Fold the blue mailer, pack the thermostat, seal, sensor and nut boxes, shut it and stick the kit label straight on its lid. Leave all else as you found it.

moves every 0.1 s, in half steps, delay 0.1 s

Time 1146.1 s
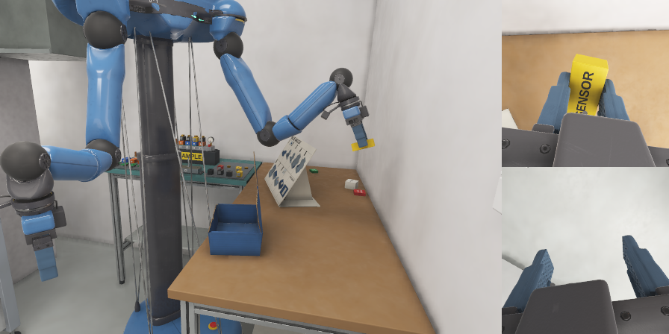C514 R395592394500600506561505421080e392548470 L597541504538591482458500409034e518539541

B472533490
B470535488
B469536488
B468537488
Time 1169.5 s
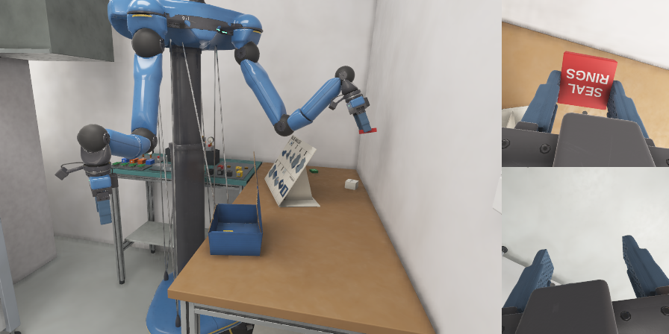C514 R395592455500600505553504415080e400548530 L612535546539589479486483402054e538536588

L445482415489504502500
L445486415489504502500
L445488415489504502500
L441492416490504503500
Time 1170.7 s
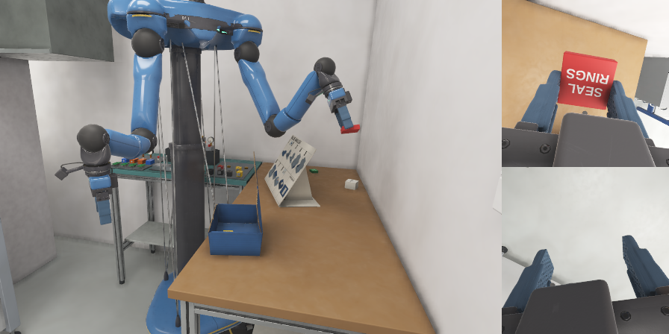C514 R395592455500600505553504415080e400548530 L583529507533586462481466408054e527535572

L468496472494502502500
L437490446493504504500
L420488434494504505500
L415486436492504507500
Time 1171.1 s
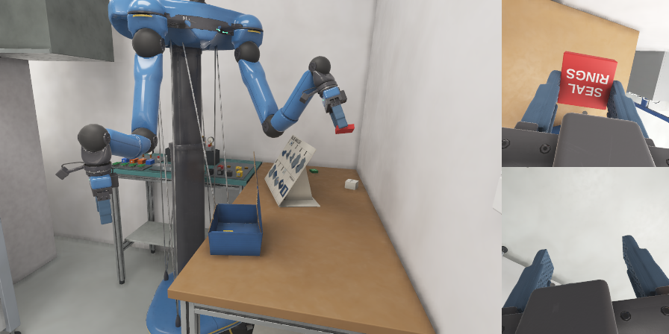C514 R395591455500600505553504415080e400548530 L574528499530585458480462409054e524535570

L415488444492504509500
L414488450492506509500
L413492454494506508500
L410498456495504510500
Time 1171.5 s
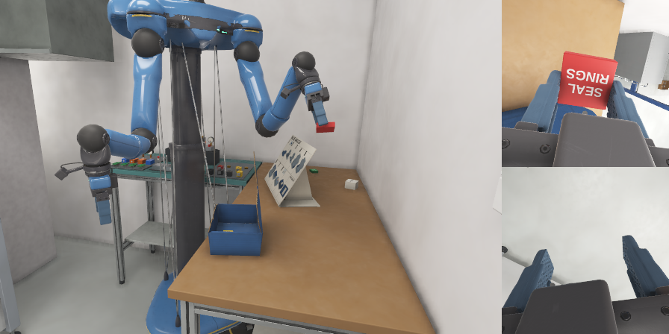C514 R395592455500600505553504415080e400548530 L554526487524585453480457412054e517534564

L405502463496504511500
L402504469496504511500
L400506478498504510500
L399510484499506508500
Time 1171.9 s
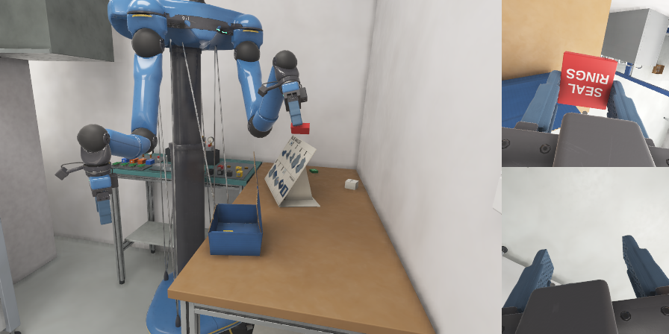C514 R395592455500600505553504415080e400548530 L533526479516585450481453414054e509534561

L400514486501506510500
L405518487502504509500
L401520490502502509500
L398520492503502510500
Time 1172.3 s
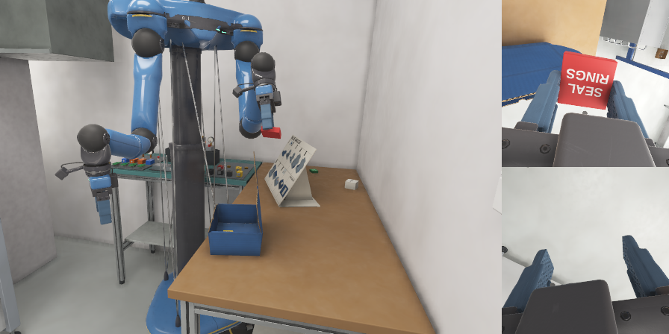C514 R395591455500600505553504415080e400548530 L511530476509586450481453414054e500535561

L401522498505500509500
L406528504507498508500
L421542507511492506500
L440558504517486504500
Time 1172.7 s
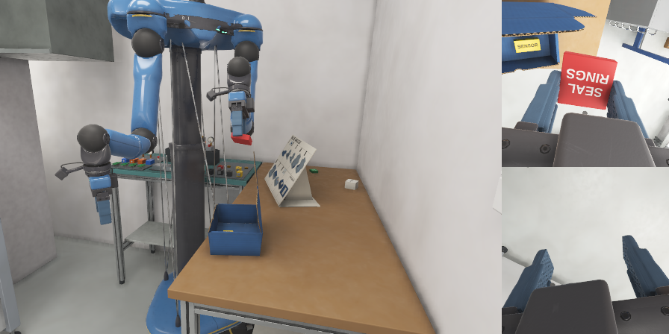C514 R395592455500600505553504415080e400548530 L490536476504589455485456412054e491536562

L462576499521486500500
L480590496526486496500
L494598502528488492500
L502600511529490491500
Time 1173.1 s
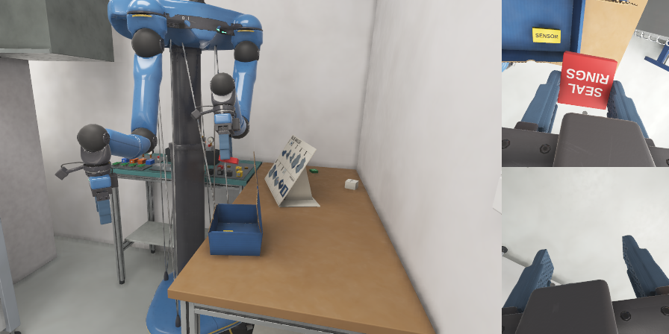C514 R395591455500600505553504415080e400548530 L482554476510596472495472404054e486536562

L504602520529492491500
L507600526528494489500
L511594528525496489500
L517590525522498492500
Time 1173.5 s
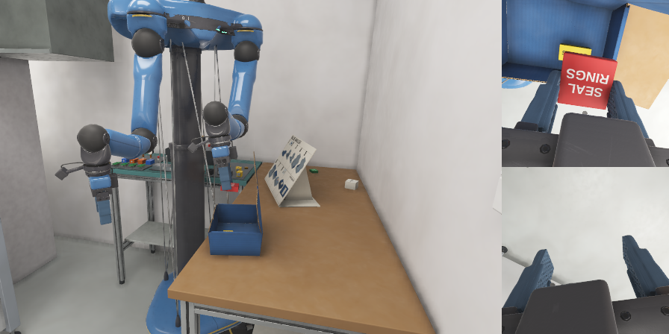C514 R395592455500600505553504415080e400548530 L484577480519598495500494400054e485535561

L525588510512498495500
L534588494502498496500
L541590486496500498500
L541592486494502500500
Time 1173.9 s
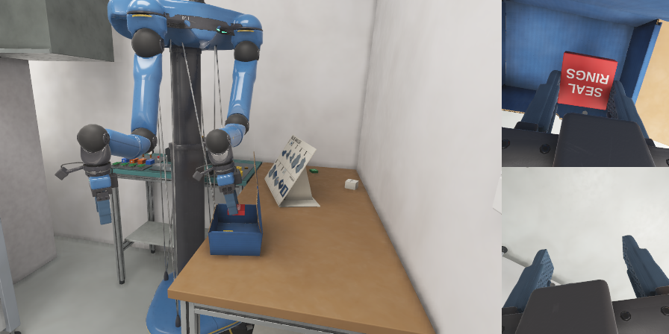C514 R395592455500600505553504415080e400548530 L490597482523597503501502400054e486534559

L530594492
L520590499
L511570501
L506544500
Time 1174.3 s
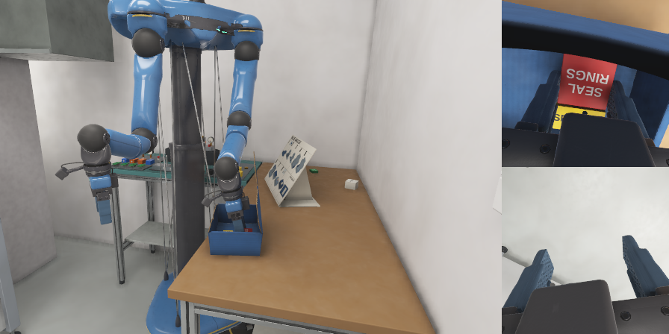C514 R395592455500600505553504415080e400548530 L496618481524597501500501400054e488531555

L502524499
L500514500
hold
L498506501
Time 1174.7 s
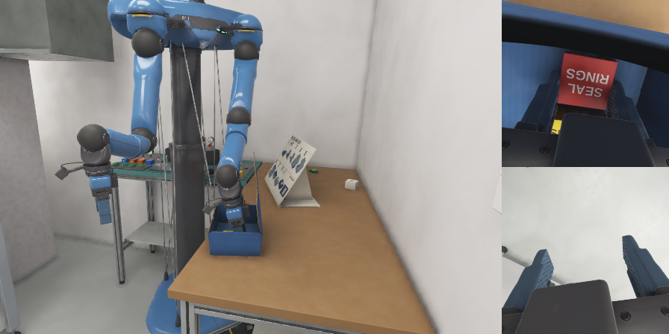C514 R395591455500600505553504415080e400548530 L496622480524597500500500400054e488527550

hold
hold
L498506501500500500514
hold
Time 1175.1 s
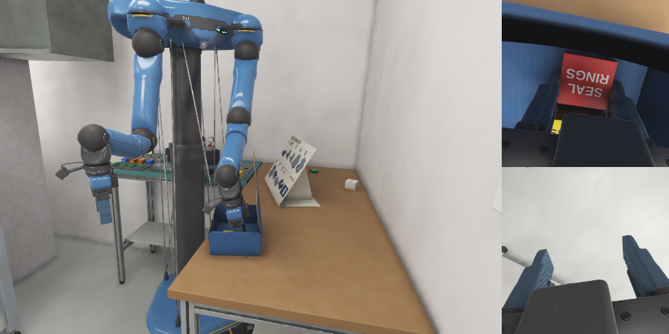C514 R395591455500600505553504415080e400548530 L496622480524597500500500400054e488527550

hold
hold
hold
L501502502
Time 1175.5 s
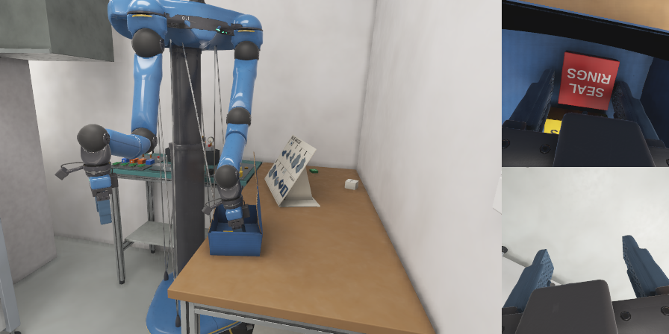C514 R395592455500600505553504415080e400548530 L496623480524597500500500400067e488527550

hold
hold
L498490501
L497470503
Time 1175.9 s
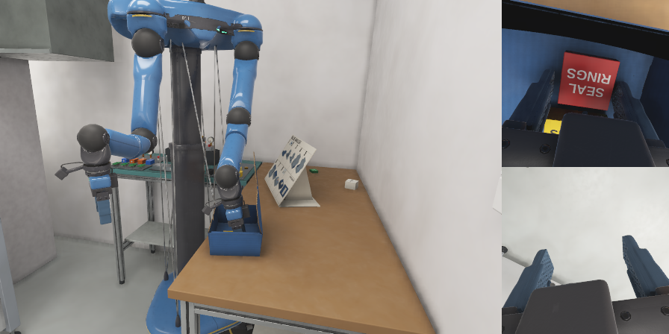C514 R395592455500600505553504415080e400548530 L496622480524597500500500400068e488527550

L493442501
L485416497
L475402498
L463400503503498500500
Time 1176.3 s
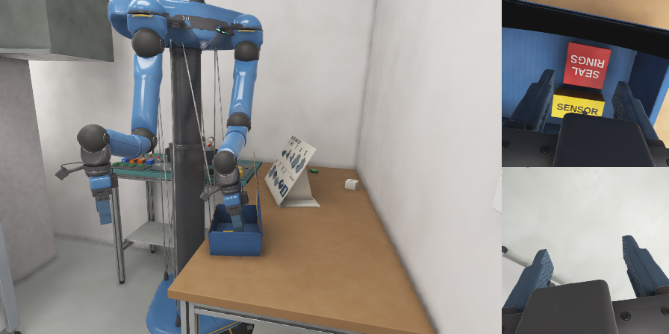C514 R395591455500600505553504415080e400548530 L494608480523597500500500400068e488533557

L455404509506498500505
L457406511504500502500
L466406503497502505503
L481404484487502506500
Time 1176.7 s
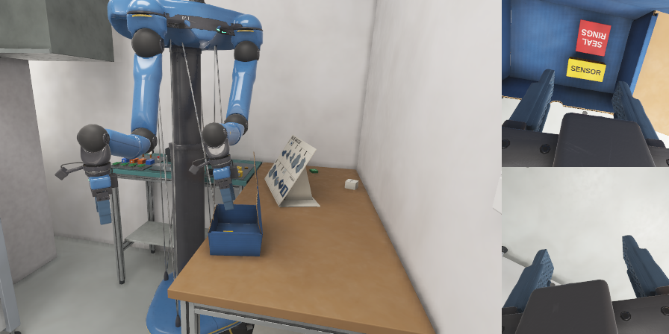C514 R395592455500600505553504415080e400548530 L485587482522598501500501400068e485534560

L491402474478504508505
L492400475474508509500
L496400483474512509500
L500402487474514509500
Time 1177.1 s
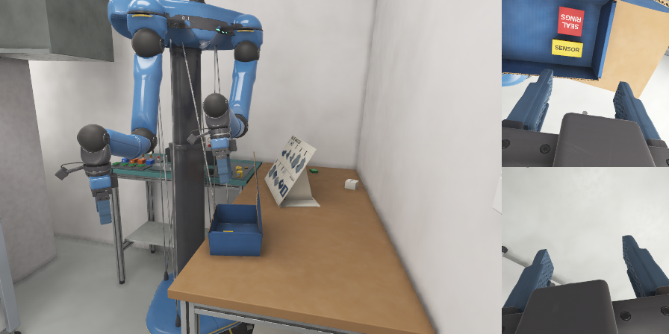C514 R395592455500600505553504415080e400548530 L482565477515597483496484401071e485535561

L503402492472516508500
L507404496471518506500
L517414501473520502503
L534428503479522497500
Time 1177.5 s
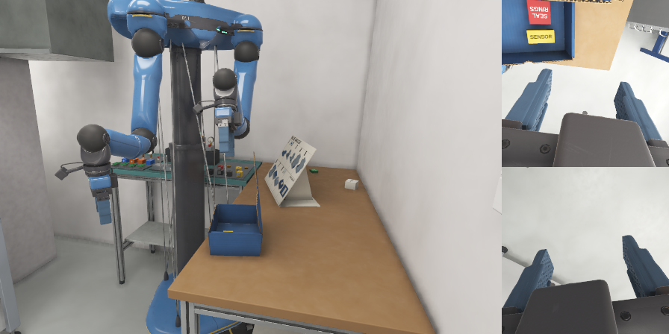C514 R395592455500600505553504415080e400548530 L483544475506592461485463408076e487536562

L558446500485518495500
L584462496492510494500
L601474495496504493500
L603476493496498493500
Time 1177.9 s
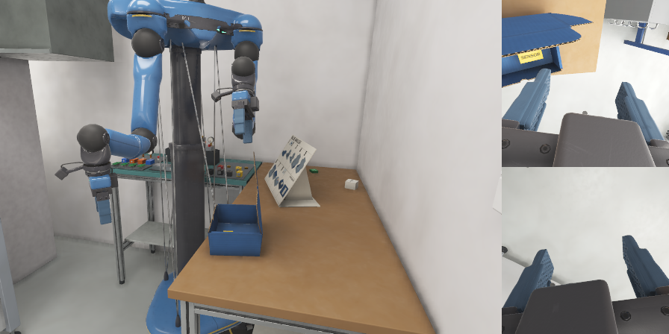C514 R395591455500600505553504415080e400548530 L498533475505588452473455415076e493537562

L601478498495496491500
L597480506495496491500
L595480516498496491500
L596482520499494490500
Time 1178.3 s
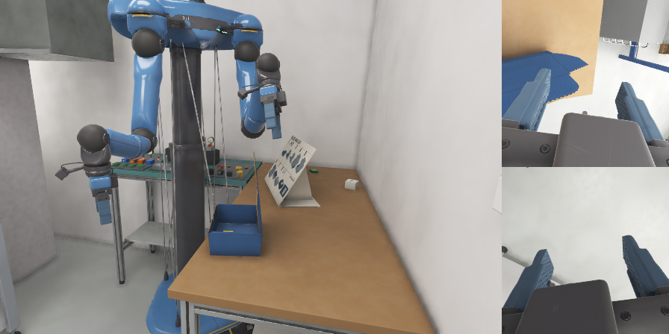C514 R395592455500600505553504415080e400548530 L520529475511586449472454416076e502535560

L599488523499494490500
L600494527502496490500
L599496536504498489500
L598498543505498488500
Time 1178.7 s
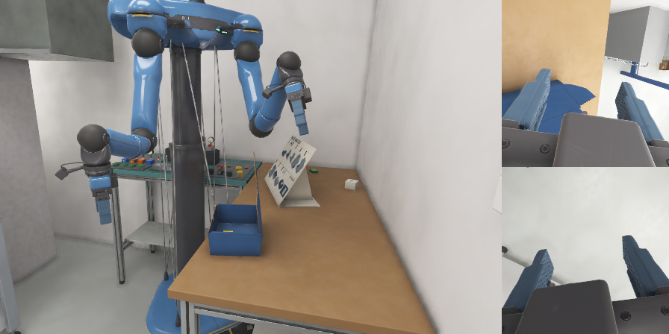C514 R395592455500600505553504415080e400548530 L543526481519585451472456415076e511534561

L594502548505498488500
L594504551506498489500
L590506555508500488500
L584504557509500489500
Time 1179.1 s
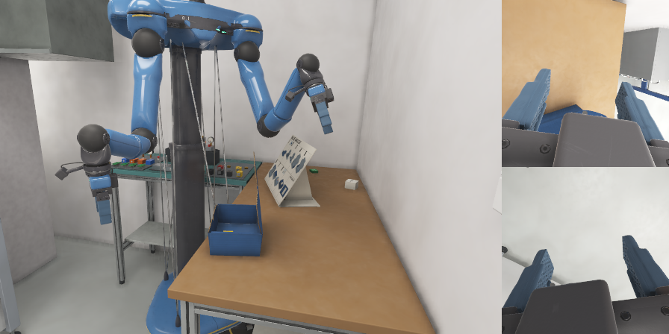C514 R395592455500600505553504415080e400548530 L564527492526585454469463413076e519534565

L582504561509500489500
L582502564509502489500
L561502553509502492500
L528500526
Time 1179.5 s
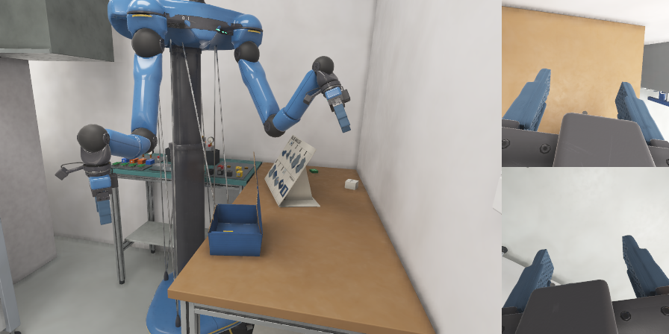C514 R395592455500600505553504415080e400548530 L582528505532586460465471411076e526535571

hold
hold
L497500497
L516502515503500497500
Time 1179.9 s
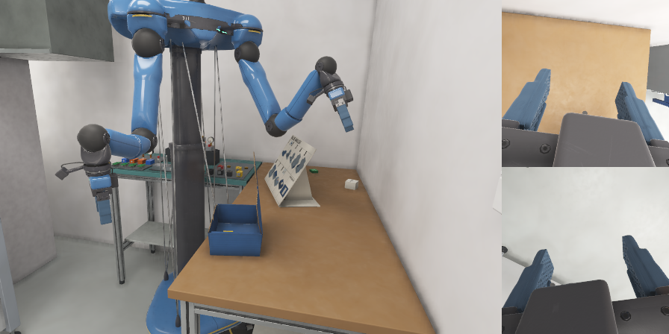C514 R395592455500600505553504415080e400548530 L584528507533586461465473410076e527534572

L547506549508502493500
L567510574512504492500
L571510582512502492500
L566508580512502492500
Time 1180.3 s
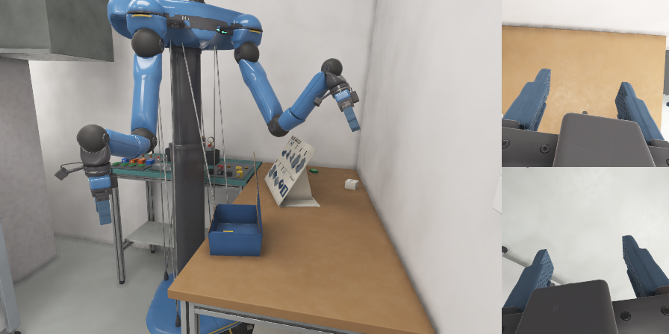C514 R395592455500600505553504415080e400548530 L594530518536587466462480410076e530535575

L562506578513504494500
L558508579515504495500
L555510582515502495500
L554510588513502497500
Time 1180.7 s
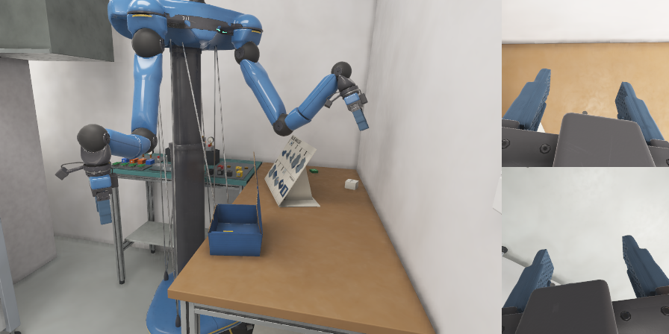C514 R395592455500600505553504415080e400548530 L608532536539588474459491409076e536535582

L551510590513502497500
L546510593513502497500
L541514594511502498500
L536514593513500500500
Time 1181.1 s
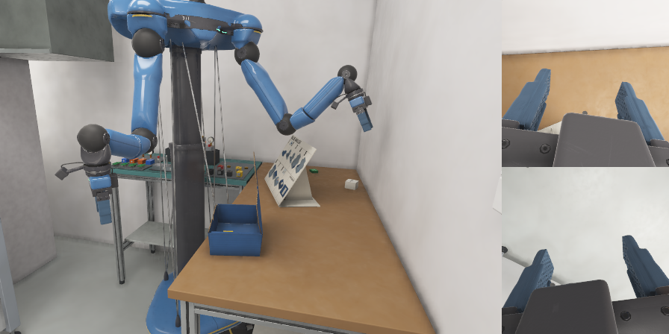C514 R395591455500600505553504415080e400548530 L619534556541589481457501410076e540535589

L533512590513500500500
L530512590511500501500
L525514597510498502500
L522514602510498502500
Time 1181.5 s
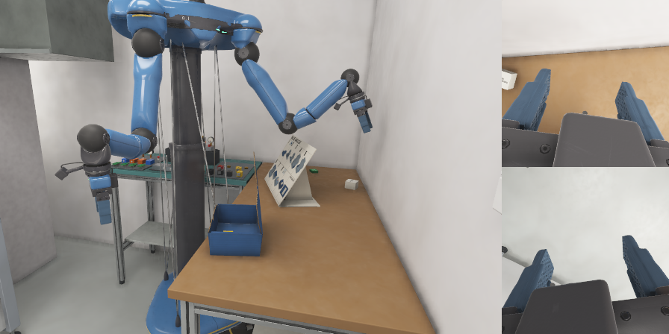C514 R395592455500600505553504415080e400548530 L626537576540591489457508410076e543535597

L521514604510496502500
L518514601508494503500
L517514596508496506500
L514516596508496506500
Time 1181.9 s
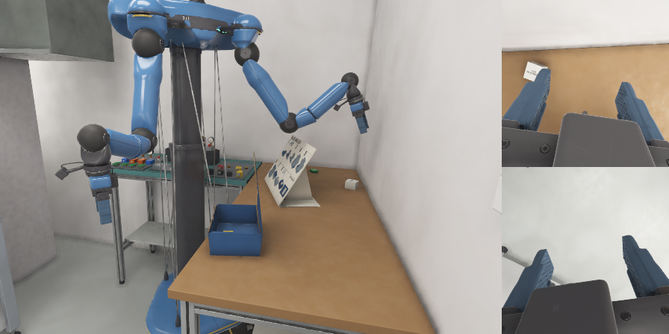C514 R395591455500600505553504415080e400548530 L631541599538593496459513410076e545535606

L510520600508494506500
L502522601508496509500
L497526600506498510500
L494534597505498512500
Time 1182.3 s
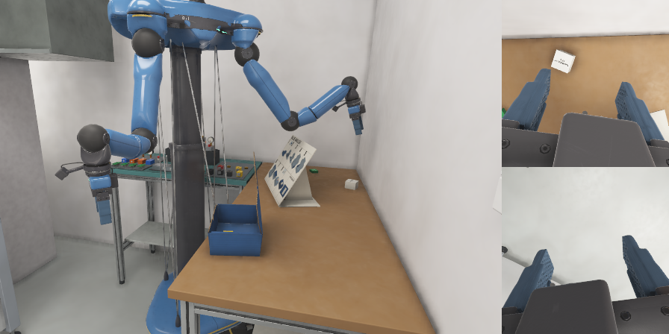C514 R395592455500600505553504415080e400548530 L633545621532595502461515409076e547533614

L494542595505500515500
L497554582503504519500
L500570564500510518500
L505586543497514515500
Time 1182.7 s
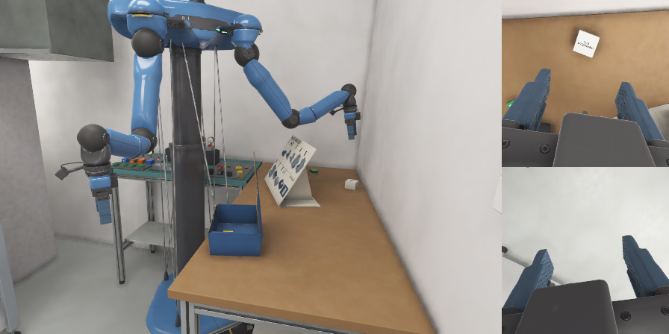C514 R395591455500600505553504415080e400548530 L632556640520598503457512410076e548531622

L514592525495516512500
L518592511494514508500
L518592503491510505500
L516594500490508501500
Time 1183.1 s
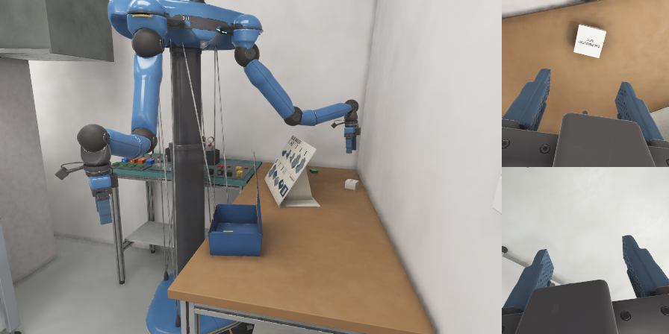C514 R395591455500600505553504415080e400548530 L635577645511599497447503415076e551528627

L511596498493506498500
L509600495496502495500
L508604493495500491500
L506596495493500485500
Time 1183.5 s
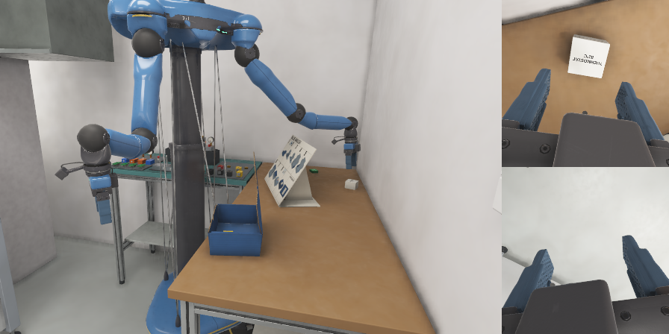C514 R395591455500600505553504415080e400548530 L637599645511599491444499417076e555525629

L508580493489500481500
L508564493487500479500
L505540496490500482500
L502522499494498487500
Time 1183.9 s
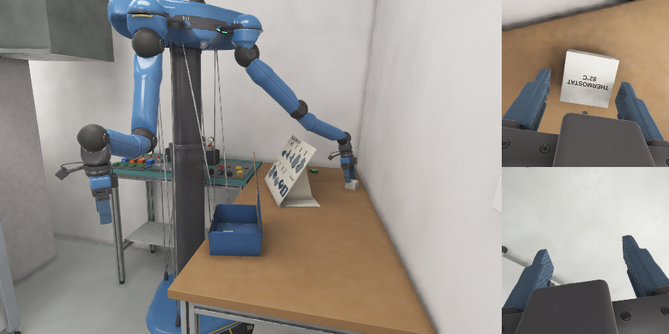C514 R395591455500600505553504415080e400548530 L638616644523596483443499418076e558521632

L502512499496498493500
L500508497498498494500
hold
hold
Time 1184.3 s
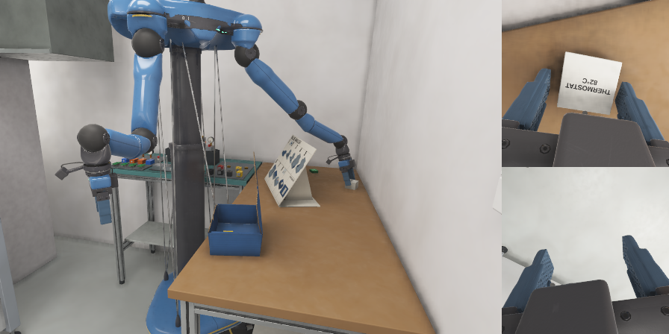C514 R395592455500600505553504415080e400548530 L638619644529594481444500417076e557521633

hold
L500500500500500500494
hold
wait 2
L500500500500500500494
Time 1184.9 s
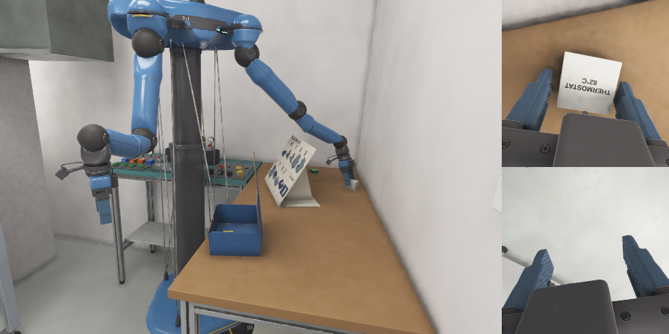C514 R395591455500600505553504415080e400548530 L638619644529594481444500417070e556522633

hold
L498500501500500500494
hold
L500500500500500500494
